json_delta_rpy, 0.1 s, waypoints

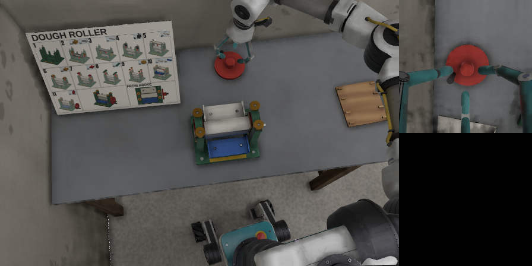R 675 -84 87, 9 4 -100, -84 53 -5, 50, tips 0 -32 200, 27 16 199, -27 15 199. Base. Camera 93 207 1179, 30 -9 -95, -29 -96 0

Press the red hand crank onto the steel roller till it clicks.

{"arm": {"position": {"x": -0.5, "y": 0.0, "z": -8.5}, "rotation": {"roll": 0.1, "pitch": -0.2, "yaw": 0.0}, "grip": 0.28, "thumb": {"thumb_x": 0.0, "thumb_y": 0.6, "thumb_z": 0.5}, "index": {"index_x": -0.4, "index_y": 0.1, "index_z": 0.1}, "middle": {"middle_x": -0.5, "middle_y": 0.4, "middle_z": 0.7}}, "base": {"forward": 0.6, "left": -0.2, "turn_left": 0.0}}
